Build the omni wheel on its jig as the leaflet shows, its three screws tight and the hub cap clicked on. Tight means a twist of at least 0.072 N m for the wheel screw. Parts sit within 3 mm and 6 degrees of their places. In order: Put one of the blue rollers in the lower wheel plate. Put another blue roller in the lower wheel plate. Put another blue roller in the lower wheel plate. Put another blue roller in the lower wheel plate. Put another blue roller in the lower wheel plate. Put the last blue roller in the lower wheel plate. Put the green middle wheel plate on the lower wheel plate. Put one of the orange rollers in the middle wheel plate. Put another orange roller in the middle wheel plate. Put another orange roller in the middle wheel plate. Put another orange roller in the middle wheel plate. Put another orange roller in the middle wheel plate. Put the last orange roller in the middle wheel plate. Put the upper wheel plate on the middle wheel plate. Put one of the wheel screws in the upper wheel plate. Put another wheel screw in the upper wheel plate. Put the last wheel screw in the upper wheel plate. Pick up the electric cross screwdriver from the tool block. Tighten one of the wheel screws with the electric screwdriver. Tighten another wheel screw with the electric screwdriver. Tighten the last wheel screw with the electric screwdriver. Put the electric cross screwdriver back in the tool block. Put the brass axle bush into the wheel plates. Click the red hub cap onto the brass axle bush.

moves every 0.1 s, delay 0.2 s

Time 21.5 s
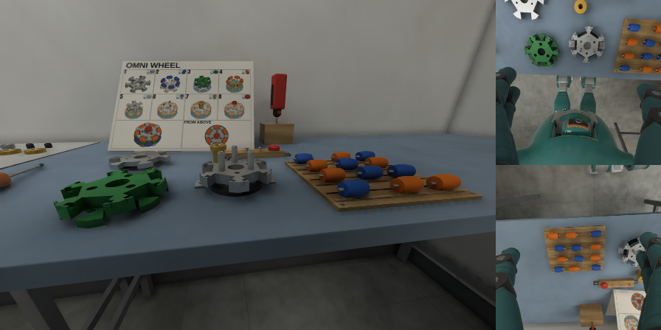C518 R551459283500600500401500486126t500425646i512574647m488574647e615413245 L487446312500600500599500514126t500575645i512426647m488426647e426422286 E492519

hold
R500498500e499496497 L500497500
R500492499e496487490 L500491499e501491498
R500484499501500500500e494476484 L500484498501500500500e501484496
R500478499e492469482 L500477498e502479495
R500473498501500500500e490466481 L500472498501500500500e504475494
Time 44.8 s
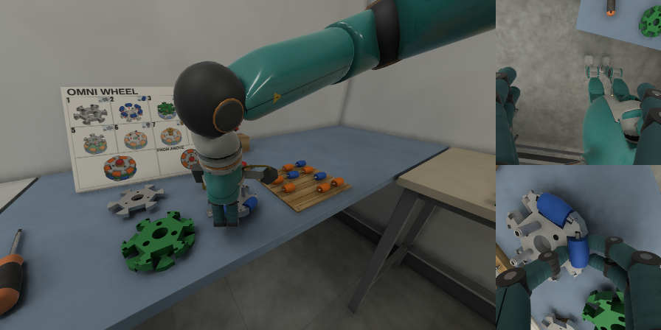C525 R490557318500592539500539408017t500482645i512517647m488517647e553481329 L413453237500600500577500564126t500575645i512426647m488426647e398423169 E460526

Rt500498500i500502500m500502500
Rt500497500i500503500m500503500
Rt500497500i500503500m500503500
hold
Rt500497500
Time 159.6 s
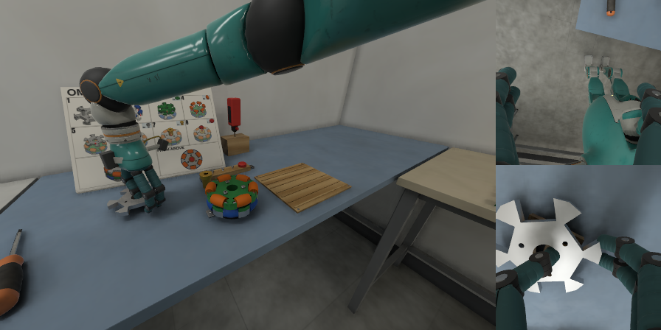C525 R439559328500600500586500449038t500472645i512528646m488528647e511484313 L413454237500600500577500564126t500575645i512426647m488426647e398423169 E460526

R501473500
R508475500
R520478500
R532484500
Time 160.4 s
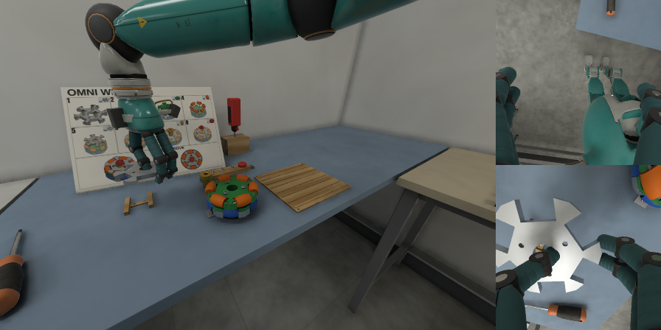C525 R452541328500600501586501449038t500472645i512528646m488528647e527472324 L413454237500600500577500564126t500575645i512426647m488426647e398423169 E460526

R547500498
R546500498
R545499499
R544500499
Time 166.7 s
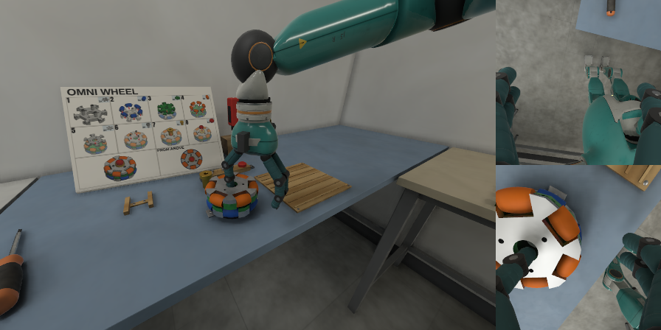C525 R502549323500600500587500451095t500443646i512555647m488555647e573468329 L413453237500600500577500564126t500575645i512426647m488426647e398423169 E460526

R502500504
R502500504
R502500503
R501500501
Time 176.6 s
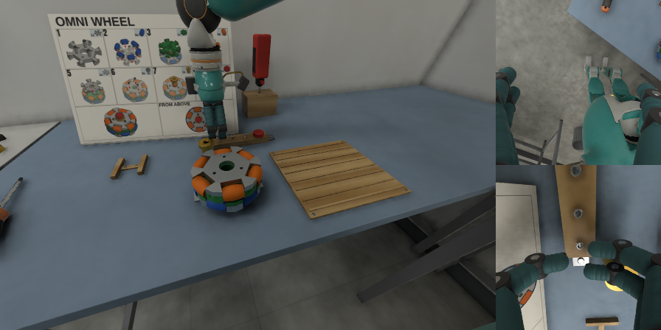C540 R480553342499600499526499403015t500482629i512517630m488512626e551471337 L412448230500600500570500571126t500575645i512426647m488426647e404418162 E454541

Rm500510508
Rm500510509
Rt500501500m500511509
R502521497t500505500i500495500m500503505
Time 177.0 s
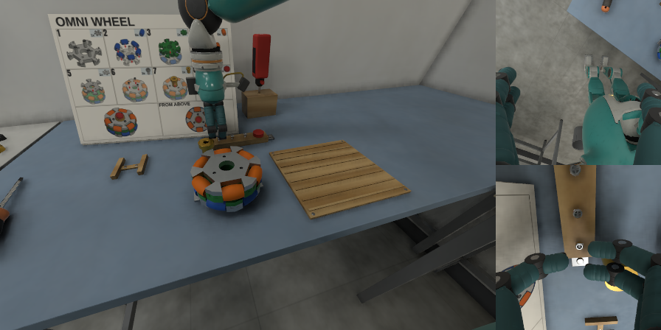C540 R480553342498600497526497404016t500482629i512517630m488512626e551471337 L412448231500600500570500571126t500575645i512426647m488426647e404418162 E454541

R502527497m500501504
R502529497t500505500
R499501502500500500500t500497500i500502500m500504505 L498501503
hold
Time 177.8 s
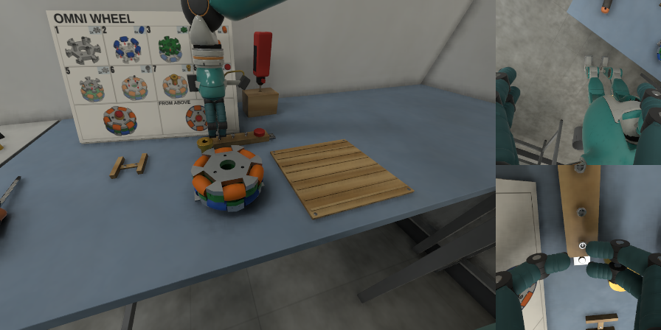C540 R480553342498600494527495404015t500483629i512515630m488516630e552471337 L412448231500600500570500571126t500575645i512426647m488426647e404417162 E454541

R500497500502500499500t500499500i500501500m500501500
R500493499504500498500
R500492499504497498500i500501500m500500498
R501495498503493498500m500499498
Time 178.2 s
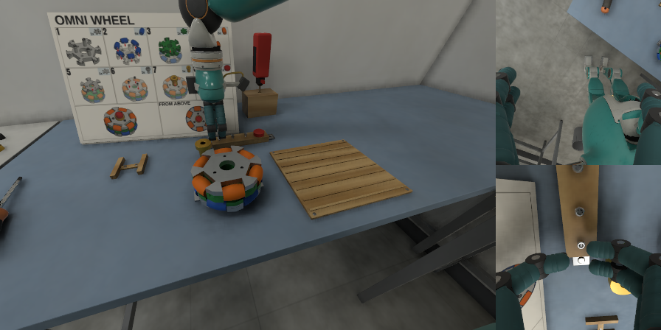C540 R479552342498600497527497404017t500482629i512516630m488518633e551471337 L412448231500600500570500571126t500575645i512426647m488426647e404417162 E454541

R502499498501487499500
R502501499500482499500
R502502498500479500500
R501502497500478500500
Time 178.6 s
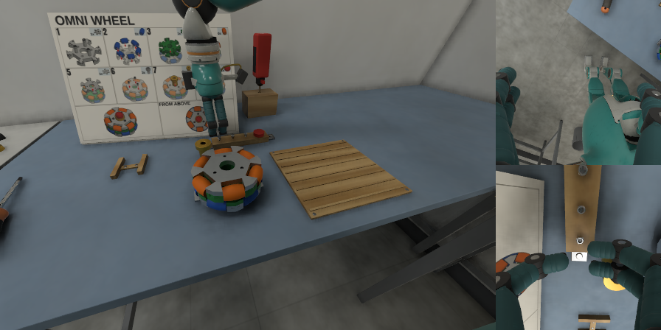C540 R480550341500600501537501407018t500482629i512517631m488518631e551469337 L412448230500600500570500571126t500575645i512426647m488426647e404418162 E454541

R502501498500479499500
R502501498500482499500
R501503499500486500500
R500505499500491500500
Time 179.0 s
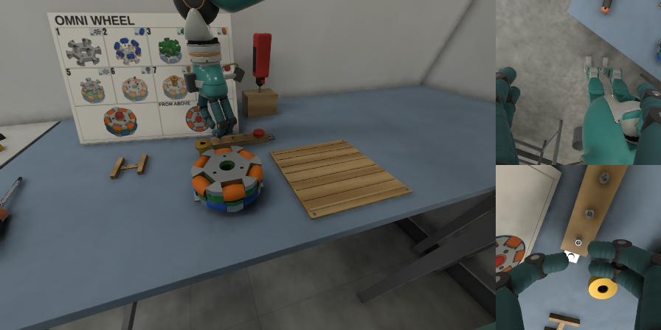C540 R480550341500600501565501424018t500482629i512517631m488518631e551469337 L412448231500600500570500571126t500575645i512426647m488426647e404418162 E454541

R500504499500496500500
hold
hold
hold
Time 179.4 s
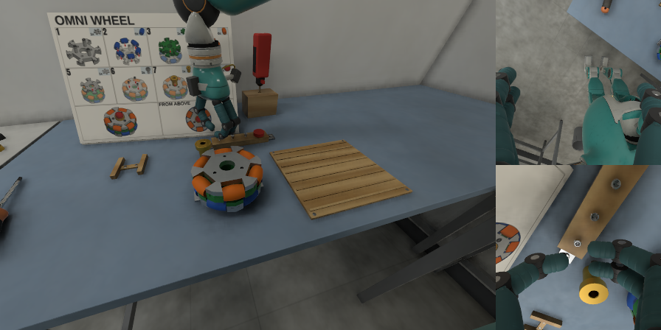C540 R480551340500600502575501434018t500482629i512517631m488518631e551469337 L412448231500600500570500571126t500575645i512426647m488426647e404418162 E454541

hold
R501501500
hold
R500501500
R500501500
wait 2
R500508500499500500500
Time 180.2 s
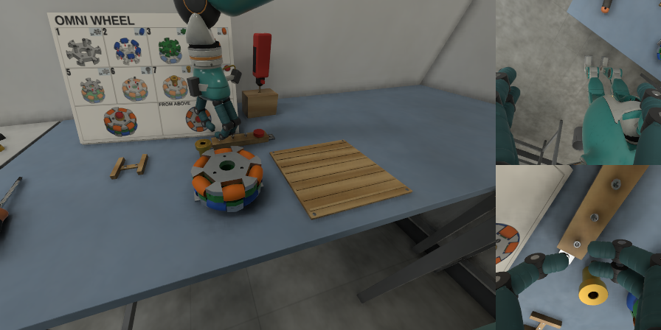C540 R481551340500600502575501434018t500482629i512517631m488518631e552469337 L412448231500600500570500571126t500575645i512426647m488426647e404418162 E454541

R500515501
R501515501
R500510501
R500506500
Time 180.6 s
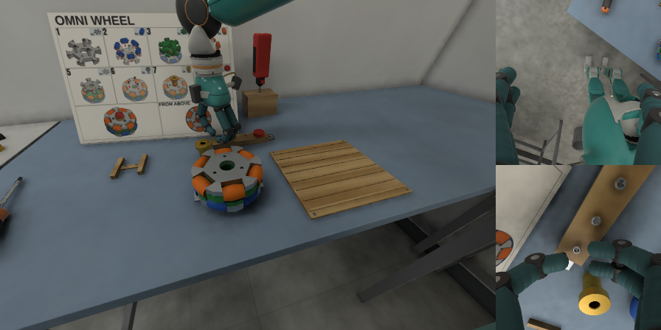C540 R481555340500600501575500434018t500482629i512517631m488518631e551471337 L412448231500600500570500571126t500575645i512426647m488426647e404418162 E454541

hold
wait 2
Rt500505500i500495500m500495500
R500502500
Ri500495500m500495500
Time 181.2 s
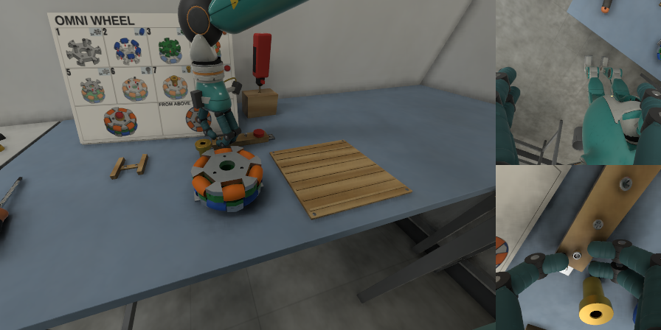C540 R481557340500600501575500434018t500482629i512517630m488517631e551473337 L412448231500600500570500571126t500575645i512426647m488426647e404418162 E454541

Rt500503500i500495500m500495500
Rt500503501m500495501
Ri500496501
Rt500503500i500496500m500495500
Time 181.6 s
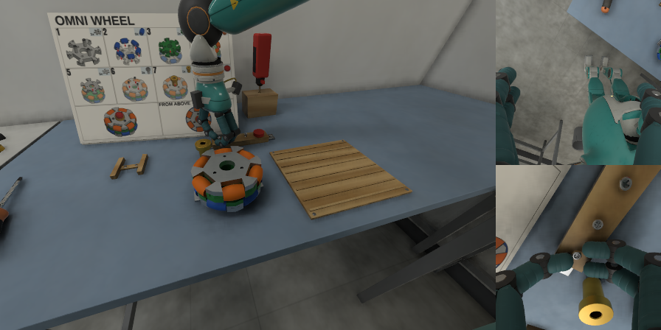C540 R481557340500600501575501434007t500487629i512511630m488512630e551473337 L412448231500600500570500571126t500575645i512426647m488426647e404418162 E454541

Rt500499500i500501500m500495500
Rt500501499i500499499m500500499
Rm500502500
Rt500502499i500497499
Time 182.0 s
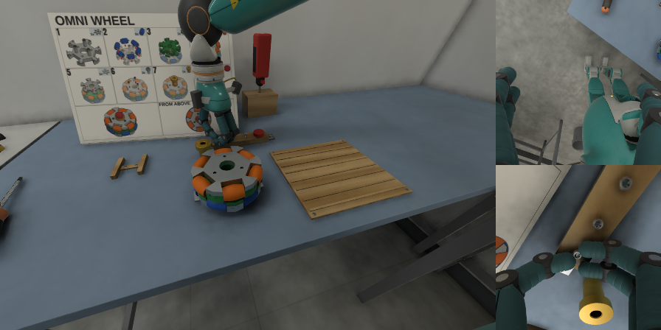C540 R481557340500600501575501434001t500489629i512509631m488506630e551473337 L412448231500600500570500571126t500575645i512426647m488426647e404418162 E454541

Ri500498500m500499500
Rm500499500
hold
hold
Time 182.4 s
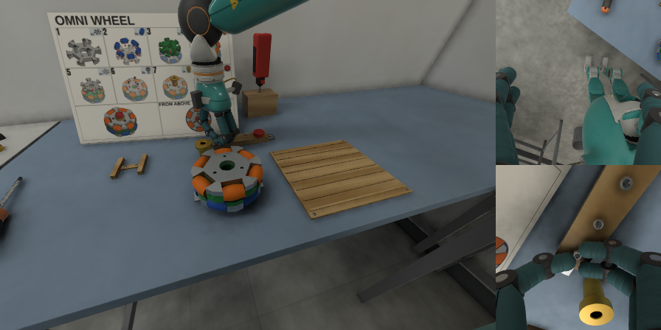C540 R481557340500600501575501434001t500489629i512509630m488507630e551473337 L412448231500600500570500571126t500575645i512426647m488426647e404418162 E454541

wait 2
R500497500
R501493500
R500489501
R500486500
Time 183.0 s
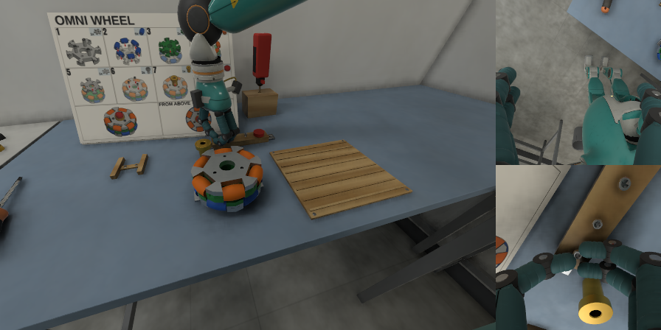C540 R481556340500600501575500434001t500489629i512509631m488506630e551473337 L412448231500600500570500571126t500575645i512426647m488426647e404418162 E454541

R500477499
R501468496e504480501
R504468483
R507473469
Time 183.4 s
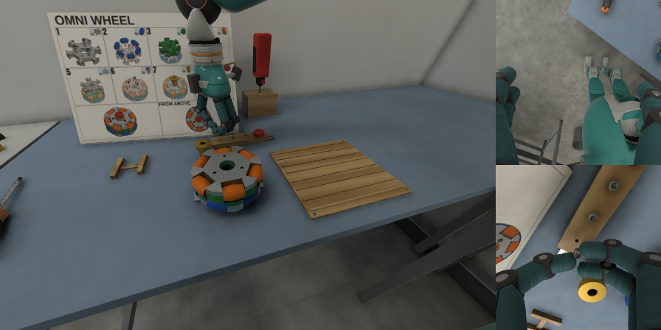C540 R481548340500600501575501434001t500489629i512509631m488506630e552469337 L412448231500600500570500571126t500575645i512426647m488426647e404418162 E454541

R510484459
R511495454
R511501453
R511503456
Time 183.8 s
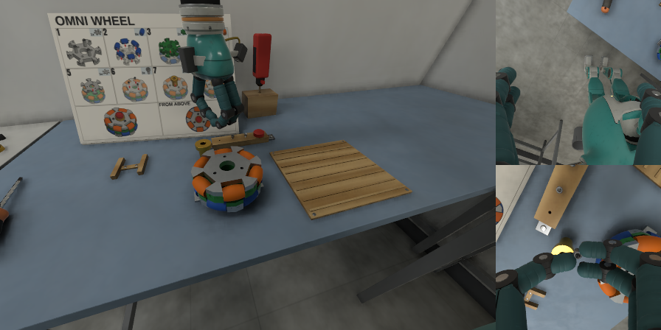C540 R484538326500600501575501434001t500489629i512509631m488506630e556462337 L412448231500600500570500571126t500575645i512426647m488426647e404418162 E454541

R509505467t500501500i500497498
R505508480
R502506491
hold
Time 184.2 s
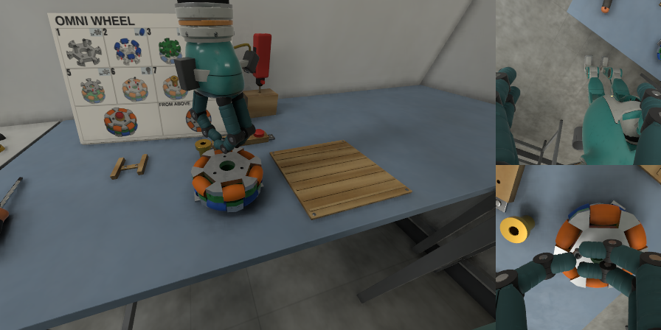C540 R488540309500600501575501434001t500489629i512509630m488506630e555463337 L412448231500600500570500571126t500575645i512426647m488426647e404418162 E454541

R500500500
hold
R500501500
R500504500
R500506500
R499506500
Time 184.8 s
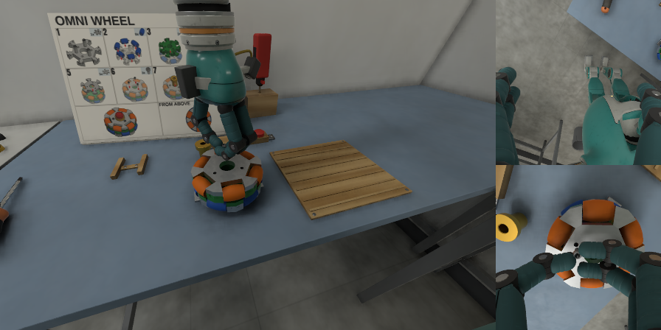C540 R489541308500600501575501434001t500489629i512508630m488506630e555465337 L412448231500600500570500571126t500575645i512426647m488426647e404418162 E454541

R499505500
hold
hold
hold
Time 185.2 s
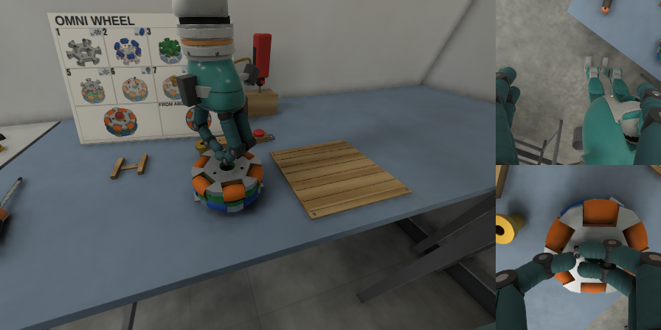C540 R488544308500600501575500434001t500489629i512508630m488506630e554466337 L412448231500600500570500571126t500575645i512426647m488426647e404418162 E454541

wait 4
R500499501
R500498501
hold
hold
hold
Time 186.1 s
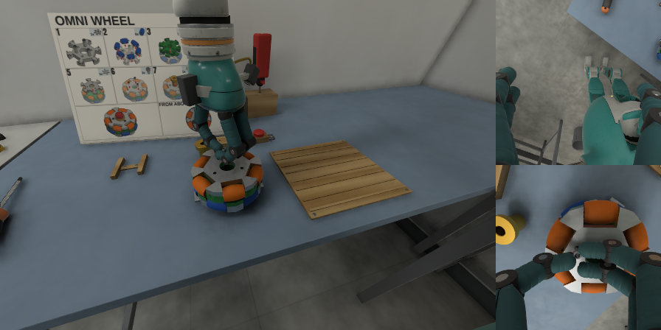C540 R488543308500600501575500434001t500489629i512508630m488506630e554466337 L412448231500600500570500571126t500575645i512426647m488426647e404418162 E454541

R500501500
R500502500
R500503500
hold
R500502500
hold
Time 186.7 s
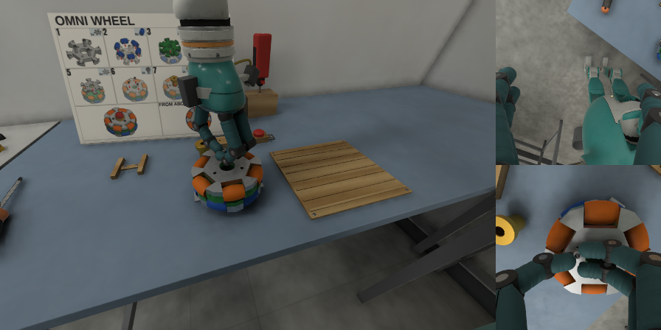C540 R488544308500600501575500434001t500489629i512508630m488506630e554466337 L412448231500600500570500571126t500575645i512426647m488426647e404418162 E454541

hold
hold
Rt500501500i500499500
Rt500500501i500499500
Rt500498500i500502500m500502500
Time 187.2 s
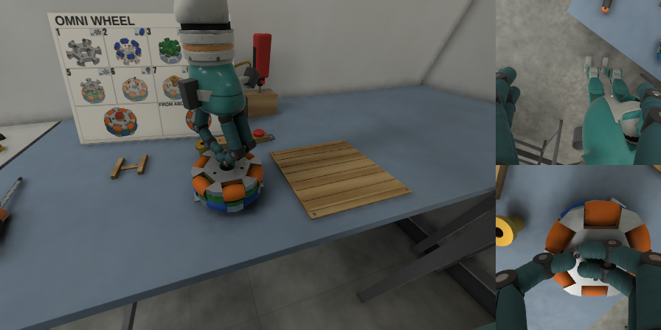C540 R488544308500600501575500434001t500489629i512508630m488506630e554467337 L412448231500600500570500571126t500575645i512426647m488426647e404418162 E454541

Rt500497499i500503499m500503500
Rt500496499i500504499m500505500
Rt500494500i500507500m500509500
Rm500508501
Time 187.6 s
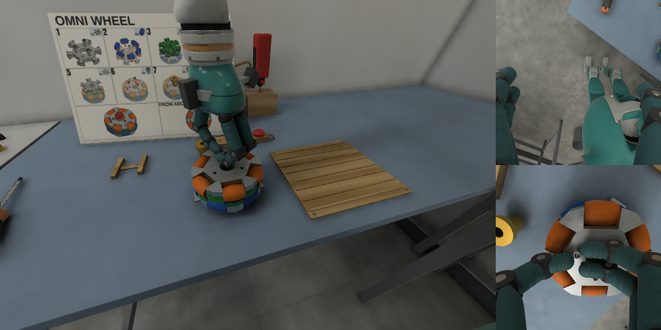C540 R488544308500600501575500434005t500487629i512511630m488508630e554467337 L412448231500600500570500571126t500575645i512426647m488426647e404418162 E454541

hold
Rt500499500
hold
R500496500m500501500
R500488500
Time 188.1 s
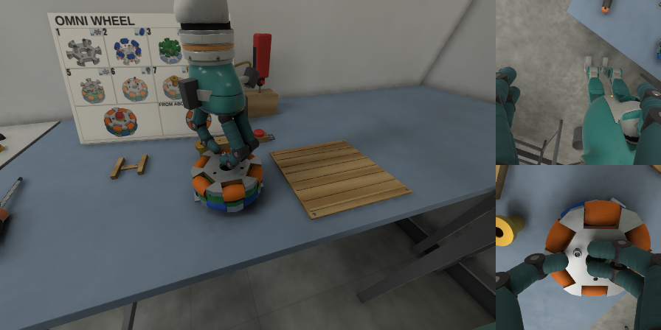C540 R488544308500600501575500434018t500481629i512517630m488516630e554466337 L412448231500600500570500571126t500575645i512426647m488426647e404418162 E454541

R500481509500504500500e505485500
R500479524500511500500
R500483541500519500500
R501492554499526500500
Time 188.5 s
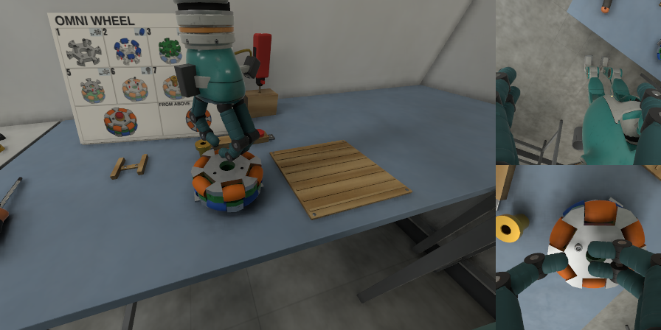C540 R489540309500600501574501432018t500481629i512517630m488517631e555463337 L412448231500600500570500571126t500575645i512426647m488426647e404418162 E454541

R501502558500528500500
R500511554500526500500
R500520541500520500500
R499527525501511500500
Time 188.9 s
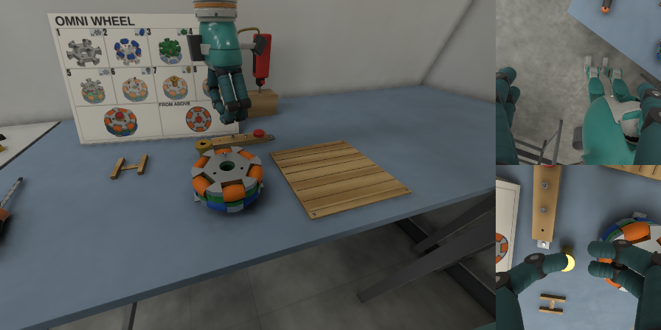C540 R489536331500600500546500411019t500481629i512517630m488517631e561460337 L412448231500600500570500571126t500575645i512426647m488426647e404418162 E454541

R500530511501505500500
R500526504
R500517501
R500508499
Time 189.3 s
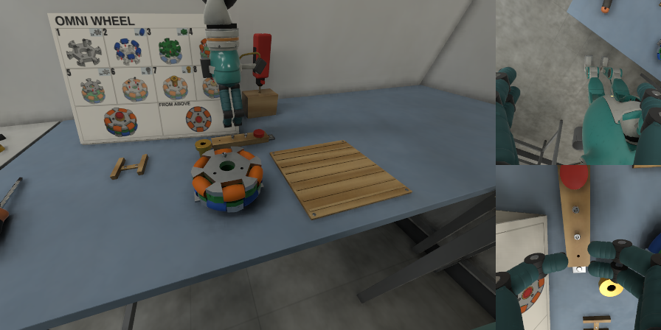C540 R489547343501600500526500404019t500481629i512517630m488517631e560466337 L412448231500600500570500571126t500575645i512426647m488426647e404418162 E454541

R500502499
hold
hold
R499507500
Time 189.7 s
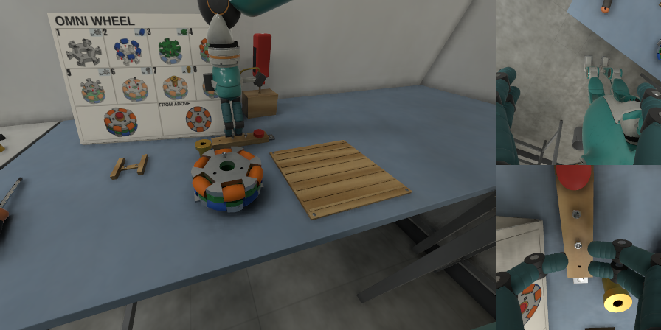C540 R489551344500600500526500404019t500481629i512517630m488517631e559468337 L412448231500600500570500571126t500575645i512426647m488426647e404418162 E454541

R499514500
R500515500
R500511500
R500506499
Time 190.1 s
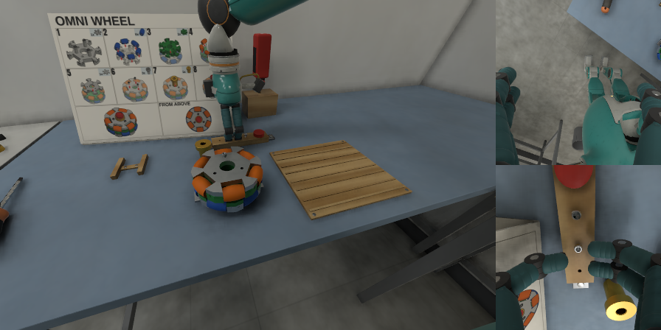C540 R488555344500600500526500404019t500481629i512517630m488517631e558470337 L412448231500600500570500571126t500575645i512426647m488426647e404418162 E454541

hold
hold
R500500500t500505500i500496500m500496500
R500501500i500495500m500495500
Rt500505500m500495500
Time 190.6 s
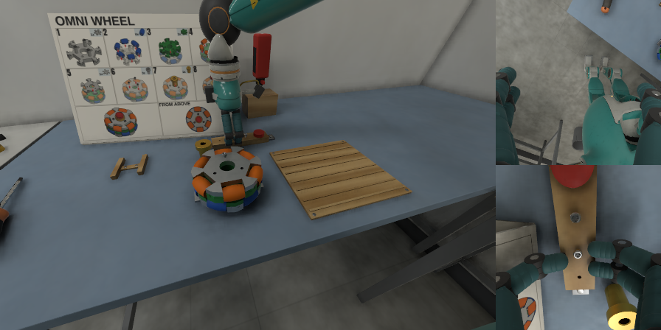C540 R488557343500600500526500404018t500481629i512517630m488517631e558472337 L412448231500600500570500571126t500575645i512426647m488426647e404418162 E454541

Rt500503500i500495500m500495500
Rt500503500i500495500m500495500
Rt500503500i500495500m500495500
Rt500504500i500495500m500495500
